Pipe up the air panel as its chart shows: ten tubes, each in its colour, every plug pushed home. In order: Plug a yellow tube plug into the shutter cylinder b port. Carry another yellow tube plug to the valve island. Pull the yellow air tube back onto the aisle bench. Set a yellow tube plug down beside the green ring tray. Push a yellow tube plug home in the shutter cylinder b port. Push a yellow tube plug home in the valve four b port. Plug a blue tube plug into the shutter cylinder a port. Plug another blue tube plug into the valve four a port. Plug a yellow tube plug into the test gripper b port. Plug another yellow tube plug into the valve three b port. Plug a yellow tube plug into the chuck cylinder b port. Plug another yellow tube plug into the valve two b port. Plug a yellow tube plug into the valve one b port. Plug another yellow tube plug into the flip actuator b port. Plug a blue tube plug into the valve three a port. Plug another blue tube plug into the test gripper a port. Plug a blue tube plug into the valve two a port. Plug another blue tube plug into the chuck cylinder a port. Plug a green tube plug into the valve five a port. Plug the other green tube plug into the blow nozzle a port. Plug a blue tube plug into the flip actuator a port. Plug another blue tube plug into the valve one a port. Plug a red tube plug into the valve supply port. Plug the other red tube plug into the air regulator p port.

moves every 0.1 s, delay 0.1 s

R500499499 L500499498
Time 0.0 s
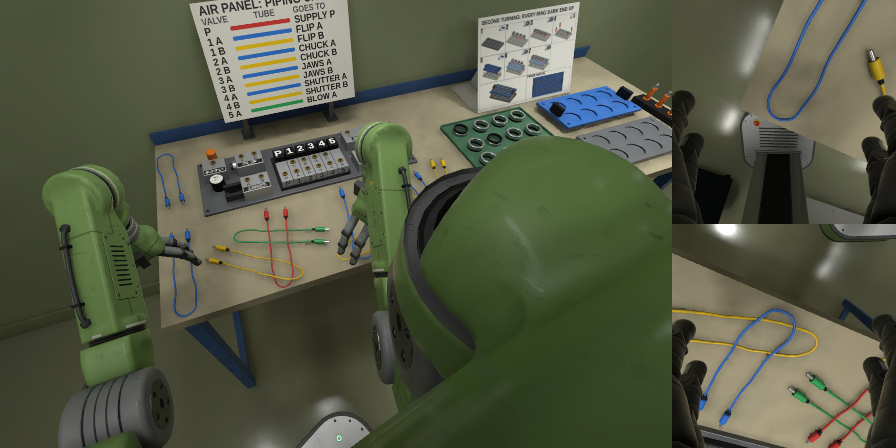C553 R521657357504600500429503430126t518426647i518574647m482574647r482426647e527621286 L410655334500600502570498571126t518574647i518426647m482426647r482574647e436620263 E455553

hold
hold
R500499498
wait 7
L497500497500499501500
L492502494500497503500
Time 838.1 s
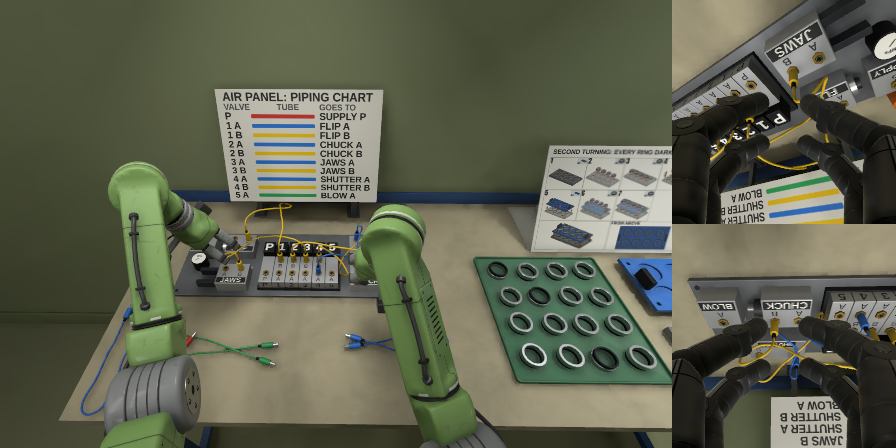C546 R521647352503592540400503502022t519481647i518519646m482520647r482481646e543631265 L434646368518593531417498555022t518519646i518481647m482481646r482519647e441624285 E500546

L504499494
L502499498500500499500
hold
L500499499
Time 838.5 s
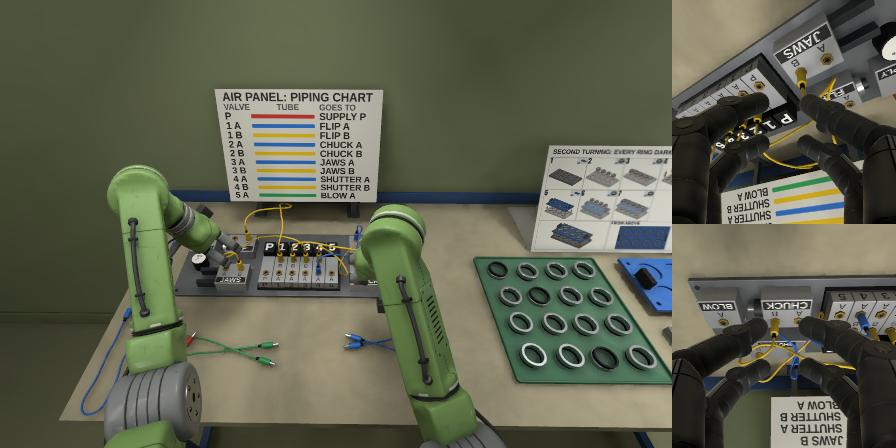C546 R521647352503592540400503502022t519481647i518519646m482520647r482481646e543631265 L435645366519593531417498556022t518519646i518481647m482481646r482519647e442625283 E500546

B499500500
B491505500
B478512500
B466518500
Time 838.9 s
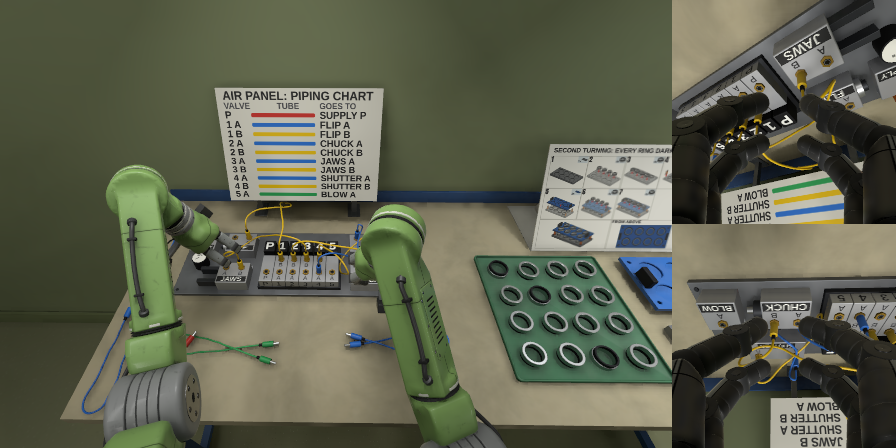C546 R521647351503592540400502502022t519481647i518519646m482520647r482481646e542631264 L435646365519593530417499556022t518519646i518481647m482481646r482519647e441625282 E500546

B461520500
B464519500
B477512500
hold
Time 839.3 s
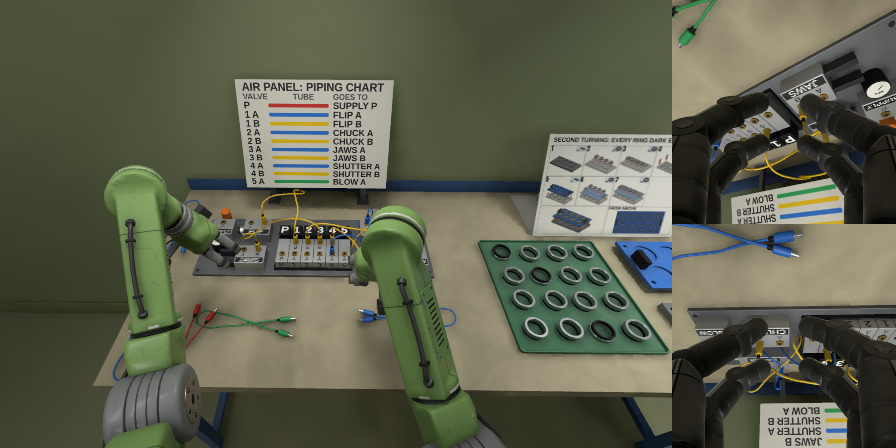C545 R522646353503591541400503502022t519481647i518519646m482520647r482481646e545631269 L436644367519593532417498556022t518519646i518481647m482481646r482519647e444625287 E500546

hold
hold
hold
hold
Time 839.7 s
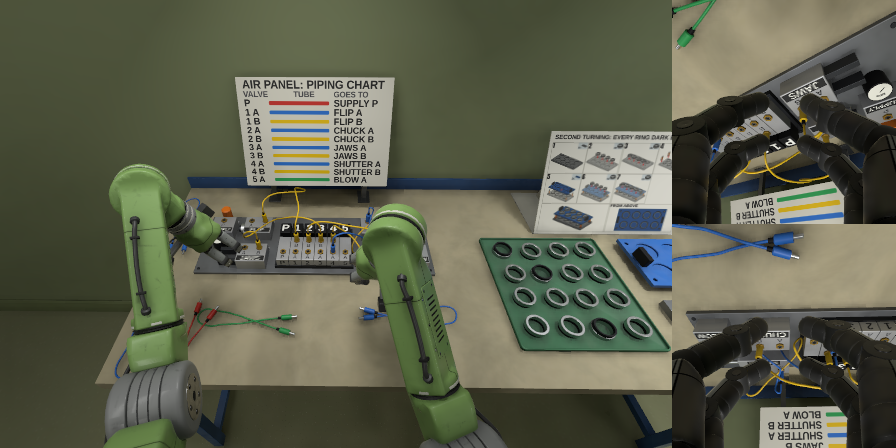C546 R521648352503592539400502502022t519481647i518519646m482520647r482481646e542631263 L435646366519593530417499556022t518519646i518481647m482481646r482519647e441625281 E500546

hold
hold
hold
hold
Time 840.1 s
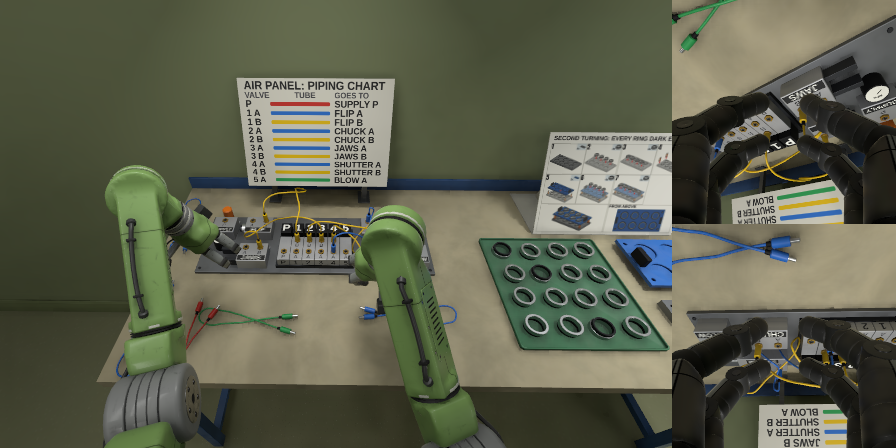C545 R522646353503591541400503502022t519481647i518519646m482520647r482481646e544631266 L436645366519593531417498556022t518519646i518481647m482481646r482519647e443625284 E500546

hold
R503501502500501503500t500502500i500498500m500498500r500502500
R504501500501502506500t500504499i500496499m500496499r500504499
R507503501502504510500t500509497i500488496m500488496r500511496
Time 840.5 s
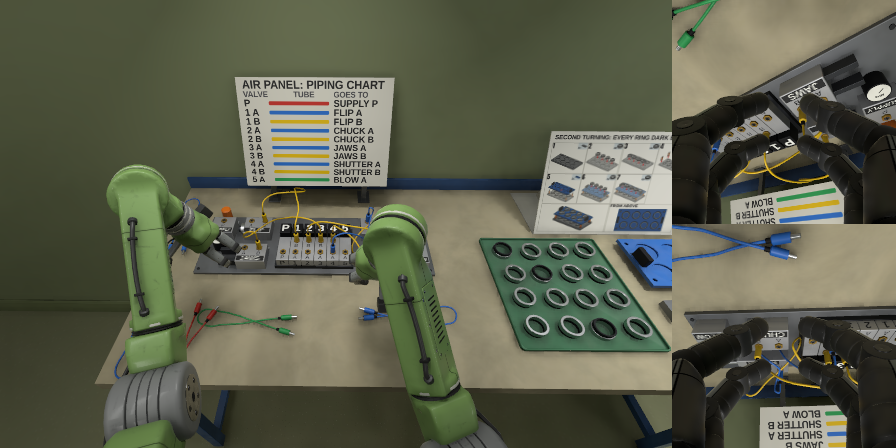C546 R522647353501592540400500503020t519482647i518518646m482519647r482482646e543631264 L435646366519593531417499556022t518519646i518481647m482481646r482519647e442625282 E500546

R509505504502505513500t500501500i500499500m500499500r500501500
R510506506501506515500t500497501i500503501
R509506507500506515500
R509507506499505515500
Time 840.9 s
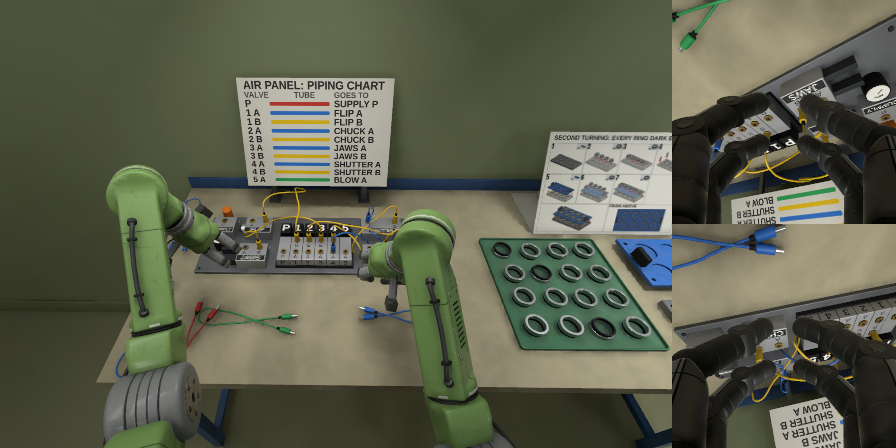C546 R524649356487590542402481510015t519484646i518515646m482516646r482485646e547633264 L435645366519593531417499556022t518519646i518481647m482481646r482519647e442625283 E500546

R509507505498505515500r500499501
R508506504497506515500 L500499498
R507506504496506515500
R507506504495506515500
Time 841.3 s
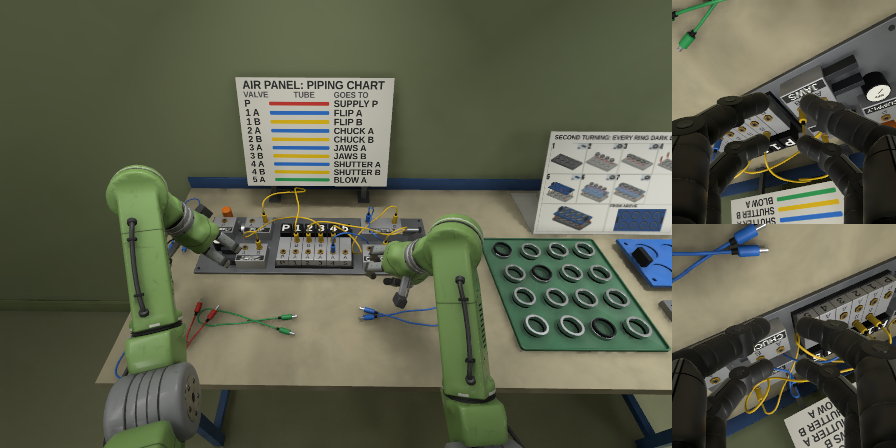C546 R527652358471587540410461519018t519483647i518517646m482517646r482483647e550634263 L435645366519593531417499556022t518519646i518481647m482481646r482519647e442625283 E500546

R507506504495506514500
R505506503494506514500
R505506503493506513500
R504506502493507512500
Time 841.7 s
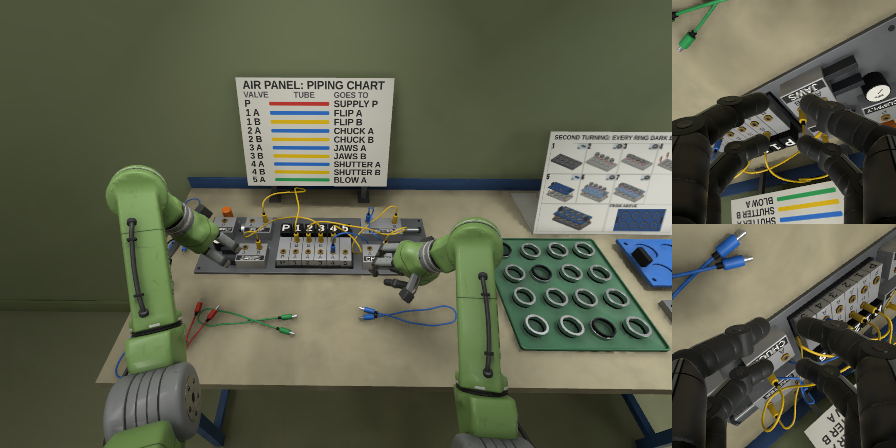C546 R528655360457583536422446530018t519483647i518517646m482517646r482483647e552634264 L435645366519593531417499556022t518519646i518481647m482481646r482519647e442625283 E500546

R503506501492508512500
R502506500492508512500
R502505500492508512500
R502505500492509511500
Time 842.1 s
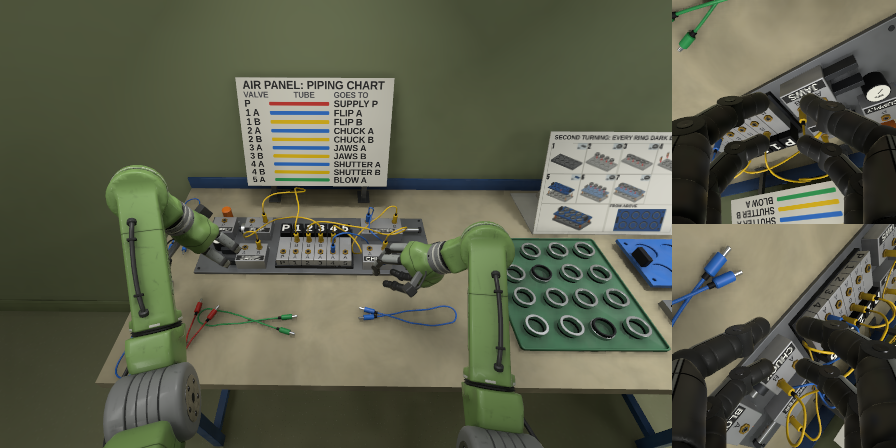C546 R529657361447578532436438545018t519483647i518517646m482517646r482483647e554633266 L435645366519593531417499556022t518519646i518481647m482481646r482519647e442625283 E500546

R501505499492510511500
R500505498492510511500
R499505498493509511500
R499505498493509511500
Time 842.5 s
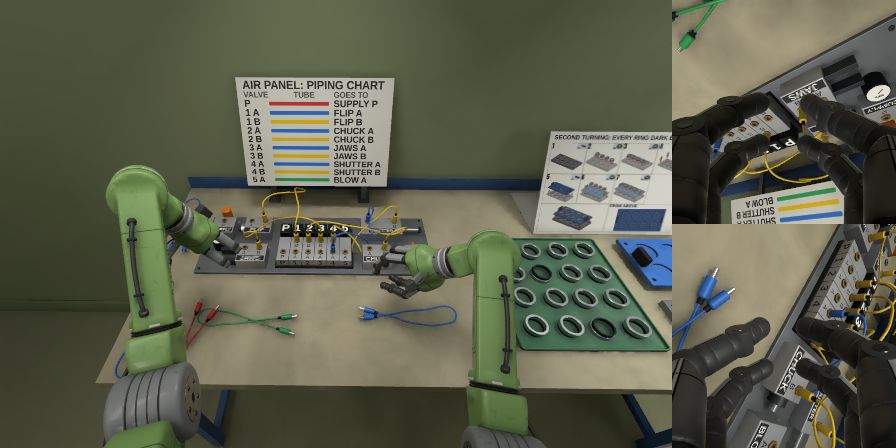C546 R529659361439573531454435560018t519483647i518517646m482517646r482483647e555633265 L435645366519593531417499556022t518519646i518481647m482481646r482519647e442625283 E500546

R498505496492509511500
R498505496492508511500
R498505496492508511500
R497505496492508511500
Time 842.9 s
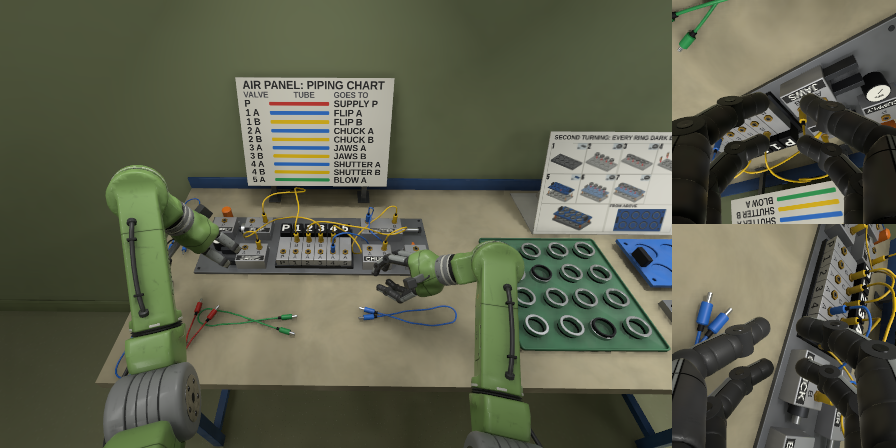C546 R528661360432566531472437572018t519483647i518517646m482517646r482483647e556634264 L435645366519593531417499556022t518519646i518481647m482481646r482519647e442625283 E500546

R496505495492508512500
R496505495492508512500
R497505495491507512500
R497505495491507512500
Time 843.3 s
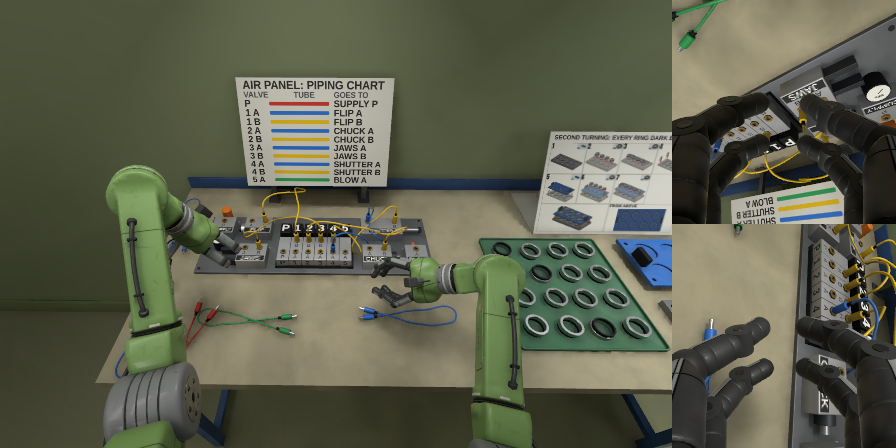C546 R526663359425558532492443582018t519483647i518517646m482517646r482483647e556635261 L435645366519593531417499556022t518519646i518481647m482481646r482519647e442625283 E500546

R497505496491507512500
R496506496491506512500
R496506496491506512500
R497507496490505512500
